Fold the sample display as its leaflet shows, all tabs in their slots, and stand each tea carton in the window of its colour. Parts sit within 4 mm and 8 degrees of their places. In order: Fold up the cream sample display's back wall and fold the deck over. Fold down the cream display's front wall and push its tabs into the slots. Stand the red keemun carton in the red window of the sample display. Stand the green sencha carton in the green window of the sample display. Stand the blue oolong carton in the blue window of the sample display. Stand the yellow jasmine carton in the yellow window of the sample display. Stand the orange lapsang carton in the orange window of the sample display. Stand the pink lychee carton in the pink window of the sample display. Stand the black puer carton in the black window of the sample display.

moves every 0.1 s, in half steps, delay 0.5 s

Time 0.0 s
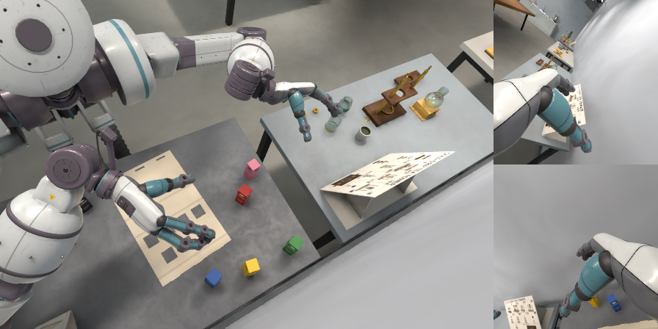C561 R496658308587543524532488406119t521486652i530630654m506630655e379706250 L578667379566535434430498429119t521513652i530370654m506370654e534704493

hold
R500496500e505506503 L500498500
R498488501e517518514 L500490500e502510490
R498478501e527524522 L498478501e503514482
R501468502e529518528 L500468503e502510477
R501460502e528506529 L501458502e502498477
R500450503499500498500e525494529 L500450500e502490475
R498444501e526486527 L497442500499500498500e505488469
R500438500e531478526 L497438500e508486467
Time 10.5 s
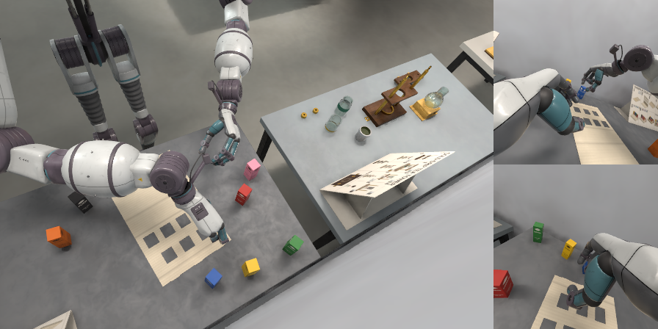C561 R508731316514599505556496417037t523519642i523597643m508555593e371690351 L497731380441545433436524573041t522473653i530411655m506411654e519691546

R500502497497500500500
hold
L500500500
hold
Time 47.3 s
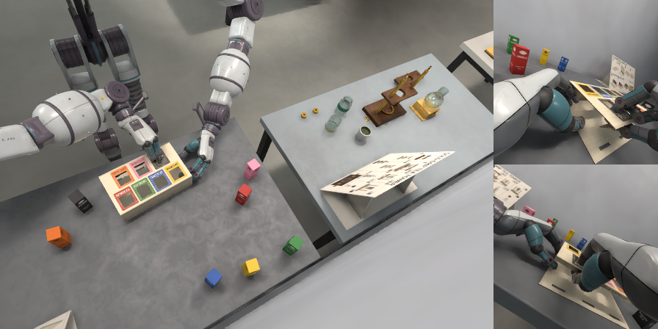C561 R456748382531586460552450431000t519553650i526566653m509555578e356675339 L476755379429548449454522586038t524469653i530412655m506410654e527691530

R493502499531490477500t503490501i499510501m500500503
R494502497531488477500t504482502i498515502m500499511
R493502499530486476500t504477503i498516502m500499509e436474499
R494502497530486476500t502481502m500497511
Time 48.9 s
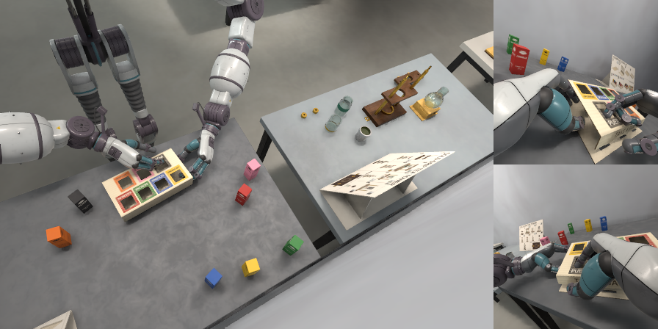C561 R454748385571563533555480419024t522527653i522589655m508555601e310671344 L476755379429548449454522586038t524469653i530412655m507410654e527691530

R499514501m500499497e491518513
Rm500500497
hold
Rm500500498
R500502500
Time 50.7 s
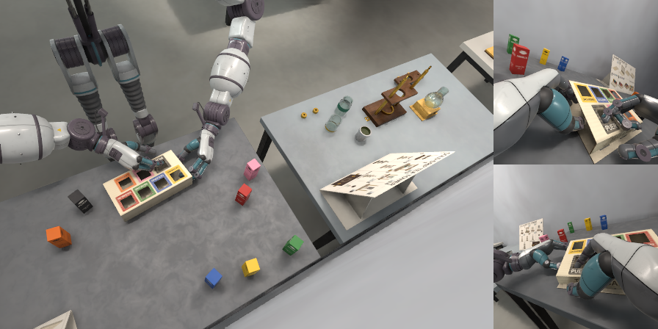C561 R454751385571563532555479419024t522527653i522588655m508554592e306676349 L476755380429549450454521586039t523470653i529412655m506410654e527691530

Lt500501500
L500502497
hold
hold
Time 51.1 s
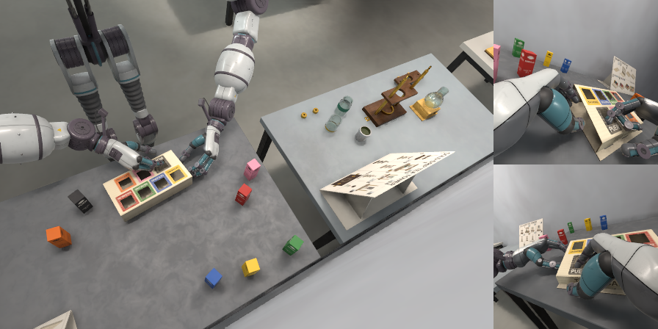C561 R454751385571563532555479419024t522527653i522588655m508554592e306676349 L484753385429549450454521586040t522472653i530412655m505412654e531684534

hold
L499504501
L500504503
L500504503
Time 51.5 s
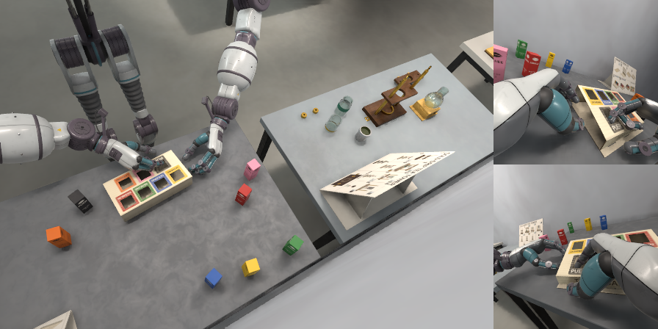C561 R454751385571563532555479419024t522527653i522588655m508554593e306676349 L484753385429549450454521586040t521473653i530412655m505412654e532684534

hold
hold
hold
R500502500 L499492499
R501498499m501501500 L499480499
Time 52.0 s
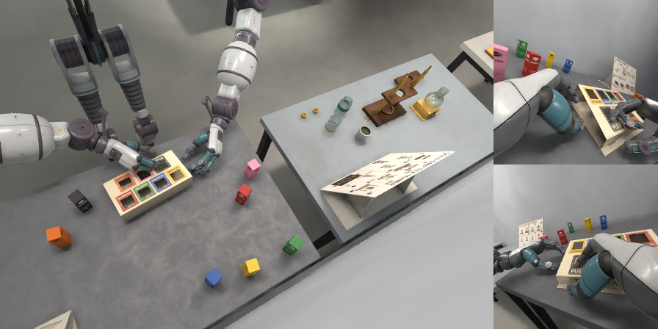C561 R454751385571563532555479419024t522527653i522588655m508554593e306676349 L484753386429549450454521586040t521473653i530412655m505412654e532684534

R503492497 L500464500
R504486496 L500456500
R503474497 L500456500
R503466497m499500500 L499464501
R500474497 L499478501
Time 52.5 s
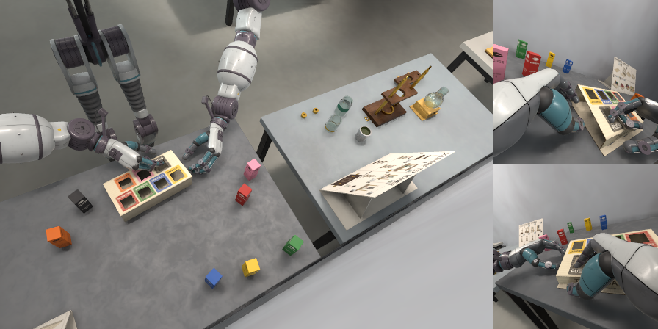C561 R454751385571563532555479419024t522527653i522588655m509554593e306676349 L484751386429549450454521586040t521473653i530412655m505412654e532683534

R500490500
hold
hold
hold
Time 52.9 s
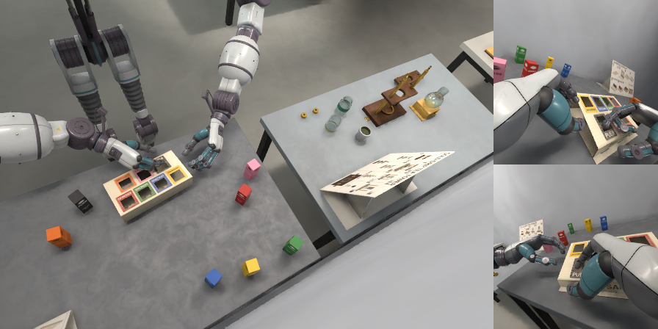C561 R455746384571563533555480419024t522527653i522588655m509555593e306674348 L484743385429549450454521586040t521473653i530412655m505412654e534679536

R500466500e501480487 L500466500
R500434494e496460478 L503438500
R505416464500502500500e493440472 L520438493500498500500m500499500
R511426434e492436474 L538468488503496503500
R516426411500504500500e490432472 L550484483503494503500
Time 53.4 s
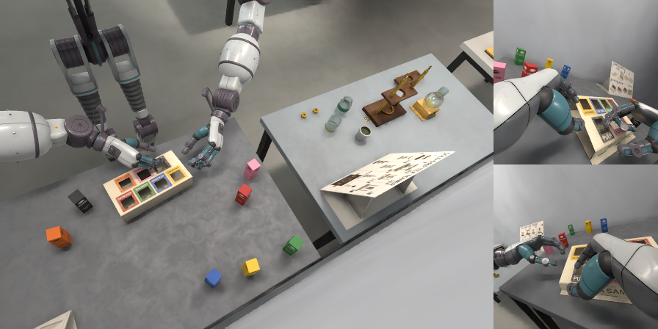C561 R455745384571563533555480419024t522527653i522588655m508555593e305673348 L484742385429549450454521586040t521473653i530412655m505412654e534679537

R517428407e492432474 L554488482504492501500
R515430409500504500500e492434476 L553488483504490501500
R515426409500504500500e495434479 L553482483504488501500
R514426410500506500500e496434480 L549484485507488501500
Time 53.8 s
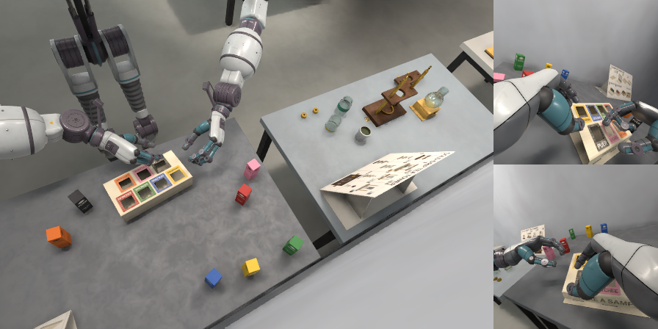C561 R455733380571563532554480418024t522527653i522588655m508555593e304663343 L486732385429549449453521586041t521473653i530412655m505411654e537673538

R514426410e498434482 L549484485507488501500
R517428410500504500500e501434482 L552484482507486501500
R515430409499506501500 L552488482506486503500
R514428410499506501500 L552486482506486503500
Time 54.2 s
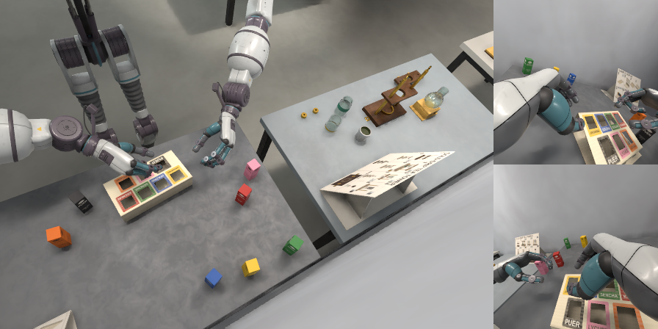C561 R458718362572562531552480417024t522527653i522588655m508555593e302650338 L497729381431549447448518583041t521473653i530412655m505411654e540670537

R514426410500506500500 L552484485507488501500
R516426411500504500500e509432487 L552484485506488500500
R517428410500504500500e515428487 L550484483506488500500
R515426409499504501500e516426488 L550486483506486503500
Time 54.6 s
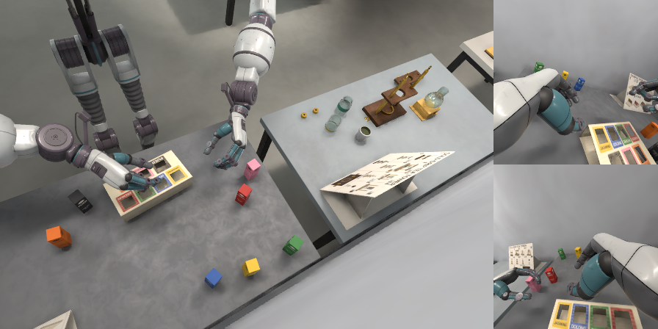C561 R461704344573562529550480415024t522527653i522588655m508555593e302637334 L507727378436552443441513579041t521473653i530412655m505411654e541669536

R515428409499506501500e518430489 L553484483506486503500
R514428410500506500500e519430491 L552486485507486501500
R514430416500506500500 L547484484506488500500
R510454444 L531490490504492501500
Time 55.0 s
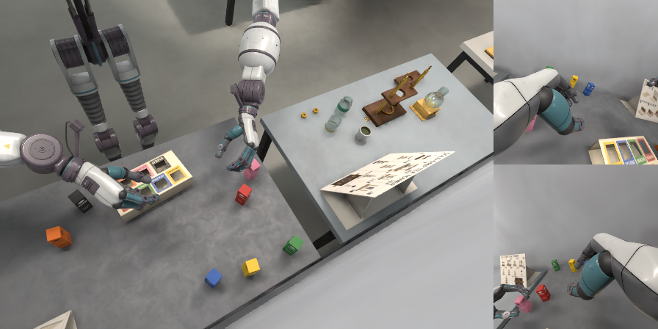C561 R463691328574562526547481414024t522527653i522588655m508555593e303628333 L516724374439553441435510575041t521473653i530412655m505411654e542667535

R505482477
L501500499
hold
hold
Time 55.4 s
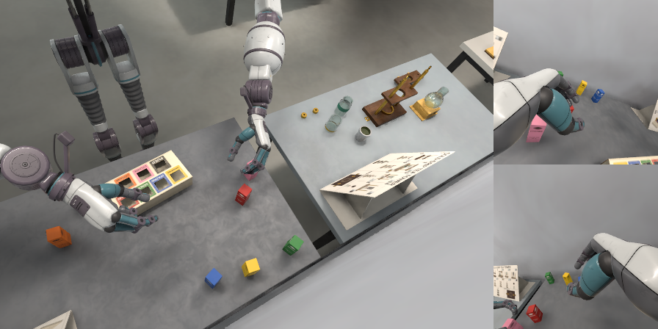C561 R467674308575562524544481412024t522527653i522588655m508555593e307610330 L528721371445555437427505569041t521473653i530412655m505411654e543667533

hold
Li500499500
Lt500505501i499494501m500505498
Lt500515502i497485502m501520484
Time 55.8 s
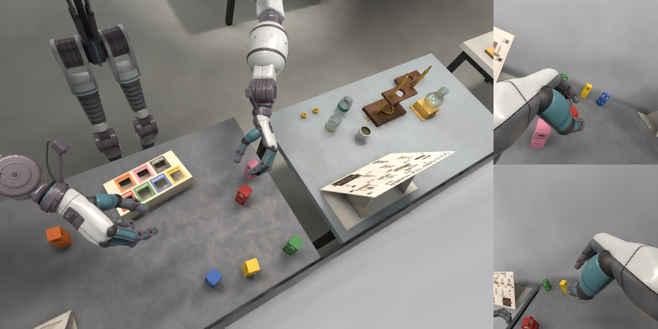C561 R468670303575562523543481412024t522527653i522588655m508555593e308608330 L531720370446556437426504567041t521473653i530412655m505411654e543666533

Lt500529501i494470501m502529465
Lt500532498i493470498m503527448
Lm502514462
Lt500513497i498489497
Lt500507498m500501493
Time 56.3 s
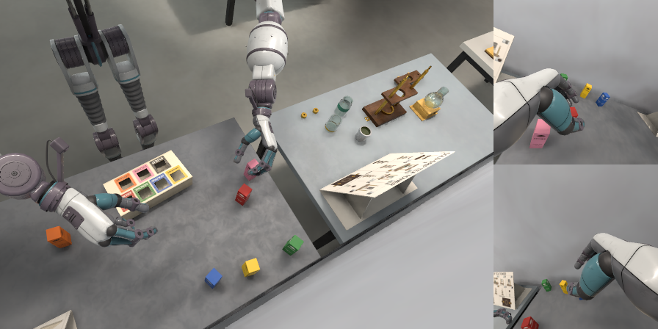C561 R468670303575562523543481412024t522527653i522588655m508555593e308608330 L531720369446556437426504567042t521474654i530410655m505412654e543667533

Lt500504499m500500495
Lm500499496
hold
hold
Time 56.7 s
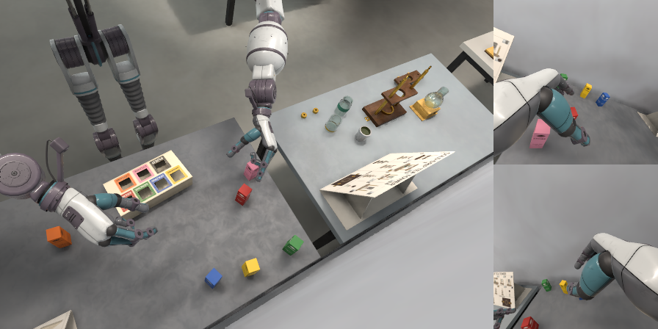C561 R468670303575562523543481412024t522527653i522588655m508555593e308608330 L531720369446556437426504567078t521509653i522375654m508446599e543667533

hold
hold
hold
hold
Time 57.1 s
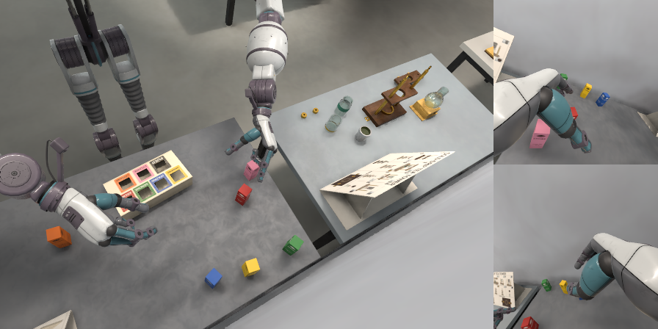C561 R468670303575562523543481412024t522527653i522588655m508555593e308608330 L531720369446556437426504567085t521514652i522373654m508445593e543667533

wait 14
L504504498t500496501i499501500
L525520493500498500500t500491502i499504501
L546538485503494500500t500488501i500507501
L557550482507488501500t500488501i500507500
L556548480509486502500t500489500i500507499
L536532490t500490500i500505499
L515512495t500489500i500506499
Lt500496500i500508500
L499500501500498500500t500497500i500509500
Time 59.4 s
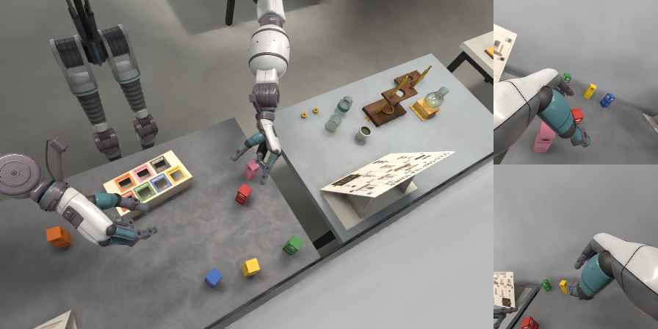C561 R468670303575562523543481412024t522527653i522588655m508555593e308608330 L538726367448557436423502564067t521501653i521383656m508445593e543669529

Lt500498500i500504500
Li500503500
Lt500501500i500499500
Lt500498500i500504500m500500499
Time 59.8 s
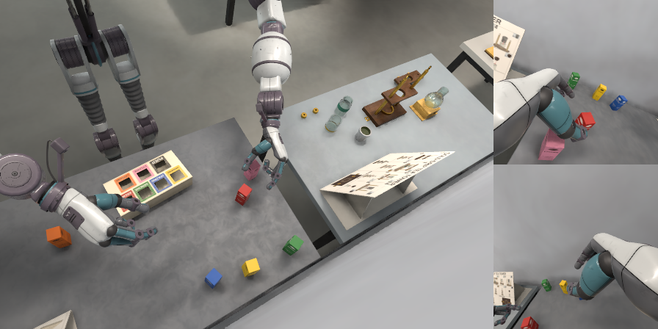C561 R468670303575562523543481412024t522527653i522588655m508555593e308608330 L543730365450558435421500561051t521490654i521392655m508445593e543671527

Lt500500499i500501500m500501500
L500498500t500499500m500501500
Lt500495500i500504500m500500499
Lt500499500i500500499m500499500
Li500499500
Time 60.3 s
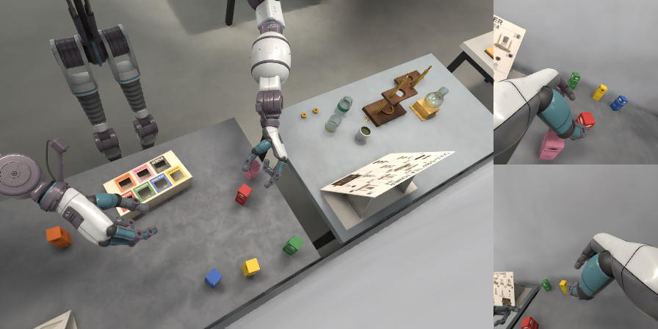C561 R468670303575562523543481412024t522527653i522588655m508555593e308608330 L543730365450558435421500561045t521488653i522398655m508446592e542672527

Lt500501500m500500501
Li500499500
L488506489t500496500i500505500
L470516470500498500500t500495500e479544478
L458526457500496500500t500495500i500505500e469566469
